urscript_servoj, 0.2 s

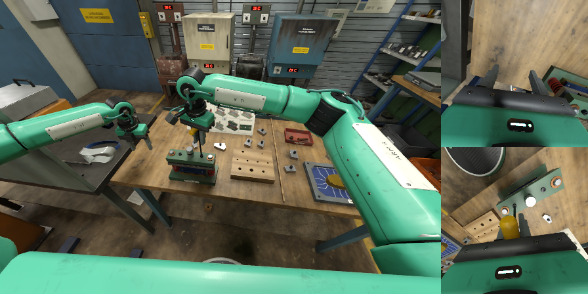R joints 93 4 -84 88 -87 97 109, 534 105 232, -1 0 -100, 43 91 0, 19. L joints 88 62 -95 97 -92 83 -140, 592 397 115, 0 0 -100, 8 -100 0, 68. Torso joints 678. Base. Head 3 46. Camera 136 7 611, 69 3 -72, 5 -100 0
servoj([1.6155, 0.0760, -1.4601, 1.5275, -1.5213, 1.6850, 1.8965]) # right
rq_move(212) # right
servoj([1.5321, 1.0773, -1.6530, 1.6941, -1.6055, 1.4516, -2.4406]) # left
rq_move(98) # left
set_torso([0.678])
set_base([0.000, 0.000, 0.0000])
set_head([0.0510, 0.7980])

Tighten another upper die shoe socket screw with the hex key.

servoj([1.6159, 0.0757, -1.4628, 1.5279, -1.5276, 1.6824, 1.8983]) # right
rq_move(230) # right
servoj([1.5321, 1.0768, -1.6529, 1.6933, -1.6053, 1.4518, -2.4410]) # left
set_base([0.000, 0.000, 0.0004])
set_head([0.0525, 0.7977])
